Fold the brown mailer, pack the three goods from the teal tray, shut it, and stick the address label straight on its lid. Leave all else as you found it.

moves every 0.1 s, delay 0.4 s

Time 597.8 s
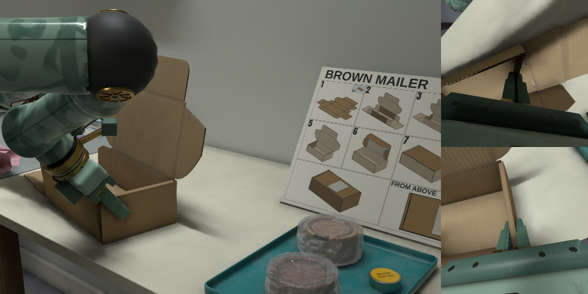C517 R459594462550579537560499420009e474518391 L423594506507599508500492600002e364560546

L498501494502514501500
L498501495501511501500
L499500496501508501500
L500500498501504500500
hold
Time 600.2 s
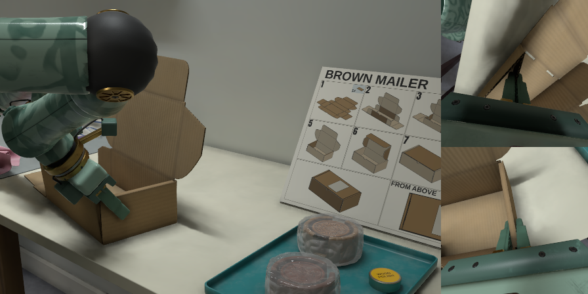C517 R459594462550579537560499420009e473518391 L421595501509599508542489590002e367561544

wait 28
L501500501500497500500
L502500502500493500500
L503500505500488499500
L503499507499484499500
L502499507499483499500
L501499507499483499500
L501499507499483499500
L500499507499483499500
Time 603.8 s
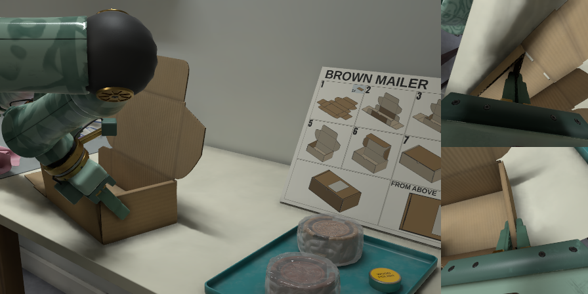C517 R459594462550579537560499420009e473518391 L422594502508599508529490595002e366560545

L500499507499483499500
L499499508499483499500e496499503
L499499508499483499500
L498499507499483499514
L497499507499483499508
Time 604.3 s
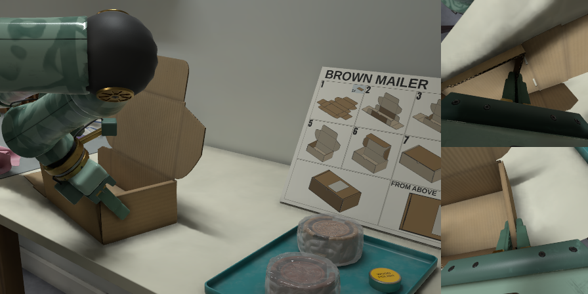C517 R459594462550579537560499420009e474518391 L423594506508599508497492600002e365557547

L497499508499483499516
L497499508499483499500
L496500507499484499510
L496500506499485499500
L497499506499487499504
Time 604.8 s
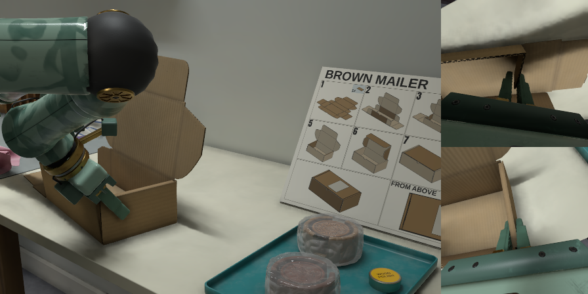C517 R459594462550579537560499420009e474519391 L423594511507599508462496592018e361555550

L498499504499490499500
L498500503500492499500
L499500501500496500500
L500500500
hold
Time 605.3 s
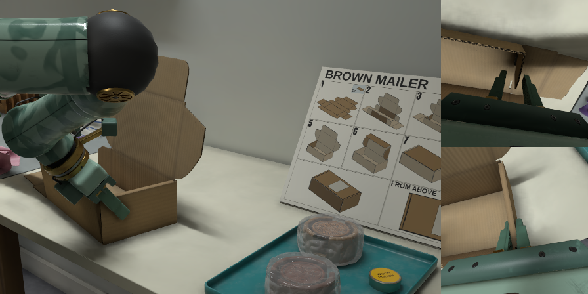C517 R459594462550579537560499420009e474519391 L421594514507599507439498579032e358553552

hold
L499491499
L498482499500499500500
L496475500499497500500e503484506
L496472501498496500500
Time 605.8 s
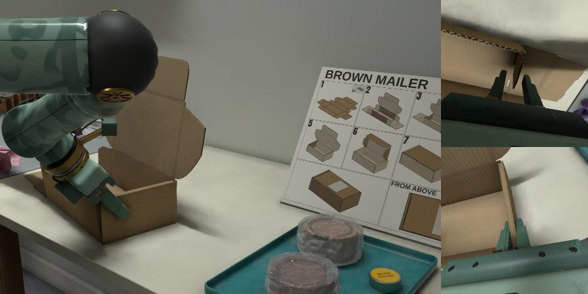C517 R459594462550579537560499420009e474519391 L421594514507599507436498577032e358553553

L497481504497493501500
L497493507495489501496
L497498509493488501500
R500502499 L498498510493488502500
R499502499500501500500 L500498511493489502500
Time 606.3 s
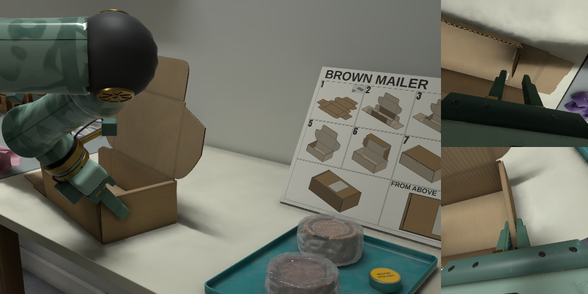C517 R459594462550579537560499420009e474519391 L420582515506600505431500572032e359544556

L501499512494489501500
R499502500500502500500 L500500512494489501500
L500499512494489501500
R499502500500502500500 L501499512493489501500
R500501500500502500500 L502499513493490501500
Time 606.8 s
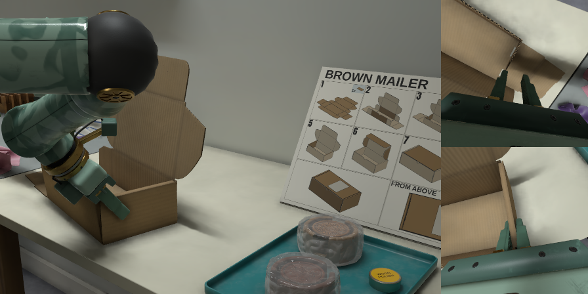C517 R459594462550579536560499420009e474519391 L420581521504600494416506554028e353543558

R500501499500503500500 L503499513494490501500
R500501499500503500500 L504499513494490501500
R500501499500503500500 L504498513494490502500
R500502499500503500500 L504498513494490502500
R500502499500503500500 L505499512494490501500
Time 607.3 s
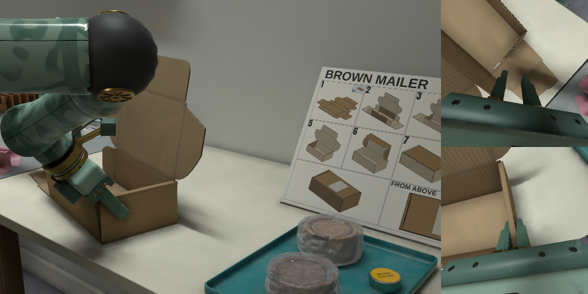C517 R459594462551579535557499418009e473519392 L421581527504598483408510537028e349542559

R500502499500503500500 L505499512494490501500
R500502499500503500500 L506499512494491502500
R500502499500503500500 L506498513494491502500
R500502499500503500500 L506498513494490502500
R500501499500503500500 L506498514494490501500
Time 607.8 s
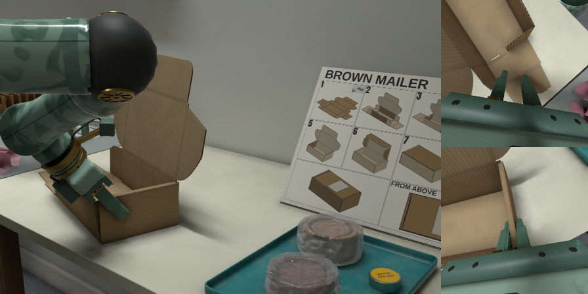C517 R459594462553579532553500415009e473519394 L423580534505596472402510517028e348541559

R500502500500503500500 L508498513494490501500
R499502500 L510499512494489502500
R499502500500502500500 L512500510494489502500
R499502501500502500500 L515501509494490502500
R499502501500502500500 L516501508494490502500
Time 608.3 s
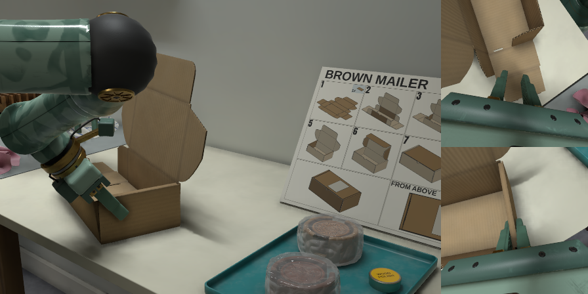C517 R459594461554579530549500413009e473519395 L427579542508592461400508497028e349541559

R499502500500502500500 L517501508494489502500
L516502508494488502500
L515502508495487502500
L514501509495487502500
L513501509494488502500
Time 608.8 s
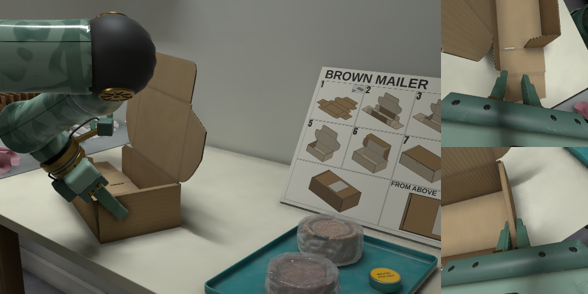C517 R459594462555579528546499411009e472519397 L435579548513587452403501477028e355541558

L511505504495491501500
L509509499497493501500
L507511495
L505511493
R500501500 L502506495
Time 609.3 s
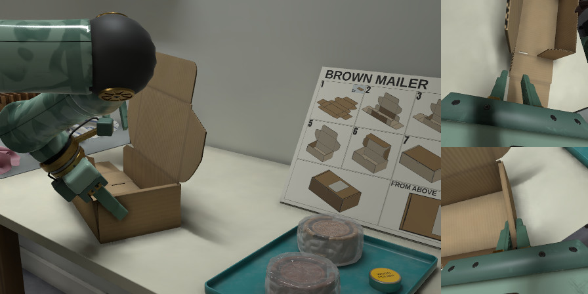C517 R459594462555579528546499411009e472519397 L443581553521582446411493456028e362541556

hold
hold
L500500500
L500501499500500500496
L501507495500500499500
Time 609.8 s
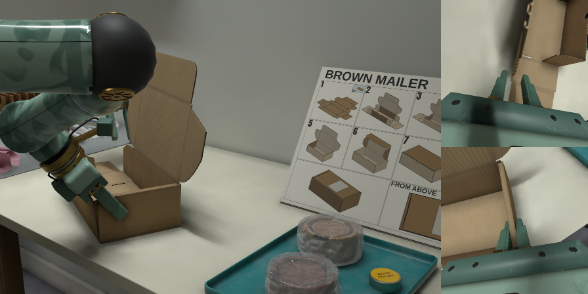C517 R459594462555579528546499411009e472519397 L446585550522581446413492452028e364544555

L503514490501501499492
L503518489501501499500
L503517490500501498500
L501510495500501499500
hold
hold
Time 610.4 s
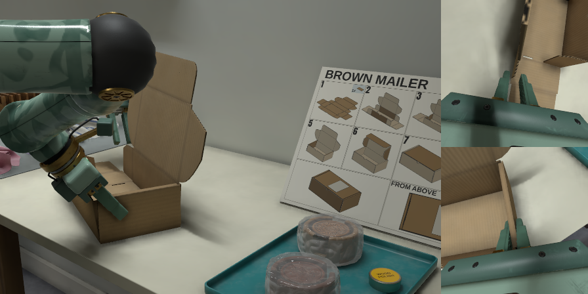C517 R459594462555579528546499411009e472519397 L447590548523581446412493453020e364547553

L500500500500500500480
hold
hold
hold
hold
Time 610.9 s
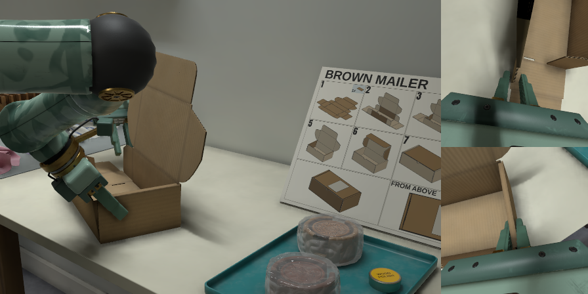C517 R459594462555579528546499411009e472519397 L448593546523581446412494453020e364549553

hold
L499499499501496500500
L498498497501492500500
L496499496501488500500
L494499495500485500500
L494499495500484501500
L494498494500484501500
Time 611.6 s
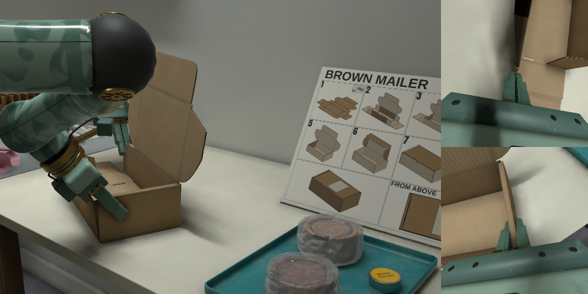C517 R459594462555579528545499411009e472519397 L448593546524581447413494451002e363549553

R499501500 L494499494500483501500
L494499493500483501500
L495499493500484501500
L496499492500484501500
L497499492500484501500
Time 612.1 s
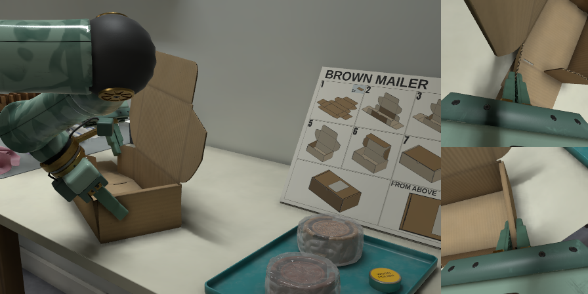C517 R459594462555579528545499411009e472519397 L444593543538582458433494426002e348549556

L497499491500484501500
L497499492500484501500
L497500492500484501500
L498500492500484501500
L498500492501484502500e501505497
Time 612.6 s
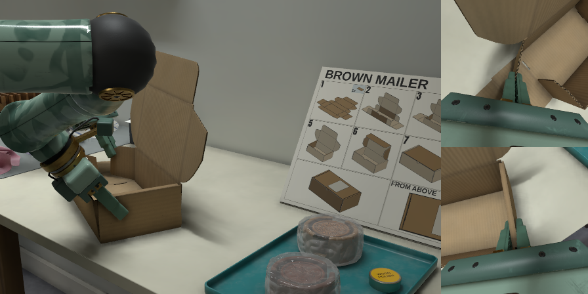C517 R459594462556579527545499411009e472519397 L442593540548583471457494410002e342548557

L498499492501484502500
L499500492500484501500
L500500493500485501500
L500499494501486501500
L501499496501489500500
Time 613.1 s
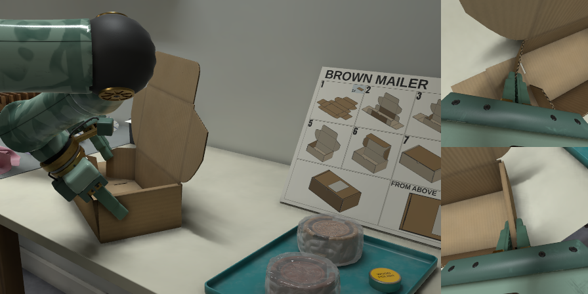C517 R459594462556579527545499411009e472519397 L441593536553584490490495401002e341549556

L501500498500493500500
L501500499500496500500
hold
L500500501
hold
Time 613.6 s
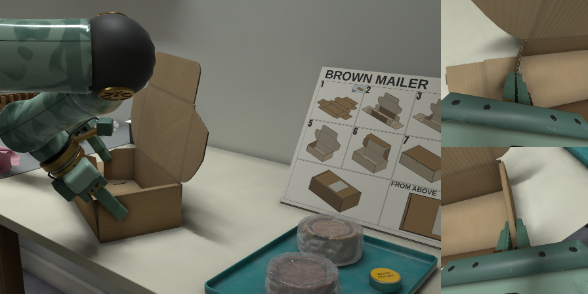C517 R459594462556579527545499411009e472519397 L440592533552585504515496401002e344552555

hold
Le502489506
Le503477511
L500500501e504474510
Le505474509
Le505475508
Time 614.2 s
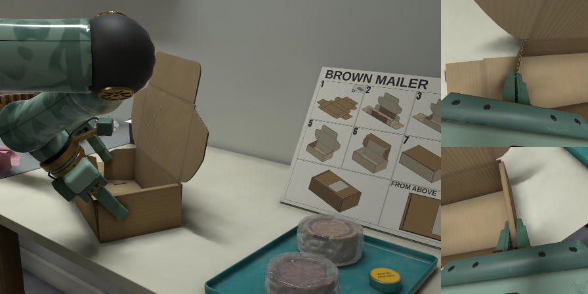C517 R459594462556579527545499411009e472519397 L440592533552585505516496401002e345552555

Le506475506
Le506475505
Le507475504
Le508476503
Le508476502
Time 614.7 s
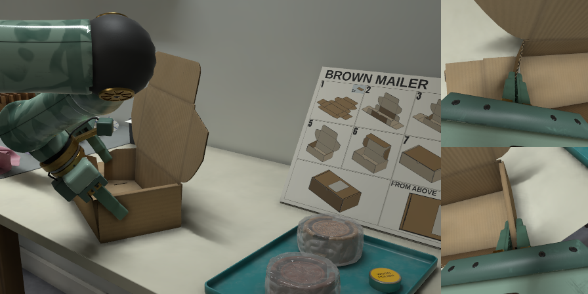C517 R459594462556579527545499411009e472519397 L440592533553585505516496401002e347536561

Le509475501
Le510476500
hold
hold
hold
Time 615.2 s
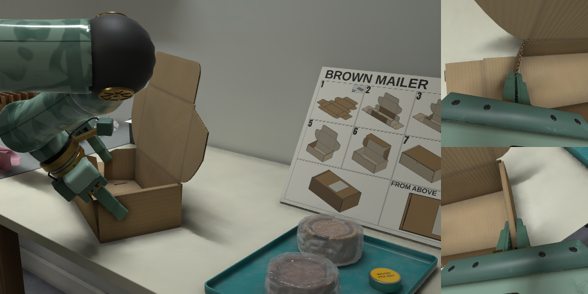C517 R459594462556579527545499411009e472519397 L440592533553585505516496401002e350526562

L500500499500495501500
L501499497500491501500
L503499495501488501500
L504499494501485500500
L505499492501483500500e526498493
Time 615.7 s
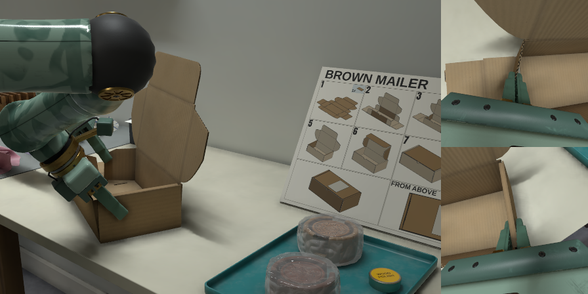C517 R459594462556579527545499411009e472519397 L440592533553585506517496402002e353520562

L505499491501482500500
L506499492502483501500
L506499492501483501500
L506499493501483500500
L507499494501483500500
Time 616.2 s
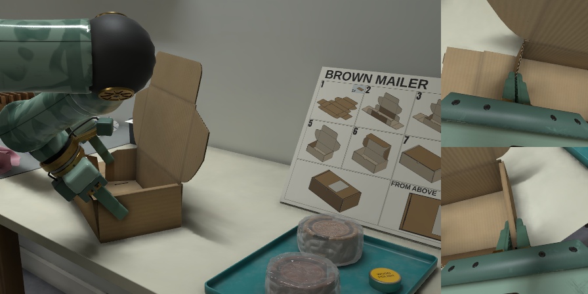C517 R459594462556578527544499410009e472519398 L442592529548585521543498410002e362520560

L507500495501483500500
L506500495501483500500
L506500495502483500500
L507501496502483500500
L507500496501483500500
